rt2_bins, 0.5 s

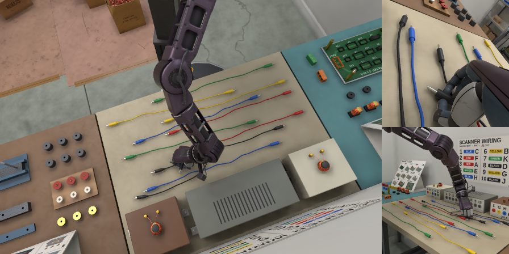R -30 -583 -3, -5 -17 -98, -97 24 0, 2, tips 15 28 90, 16 49 92, 5 37 61, -8 34 55, -18 33 49. Base. Camera 64 -792 965, -7 35 -93, 100 6 -5

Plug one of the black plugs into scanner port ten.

0 128 128 128 128 128 128 255 128 128 128 128 127 127 128 128 125 128 128 127 128 128 126 128 128 128
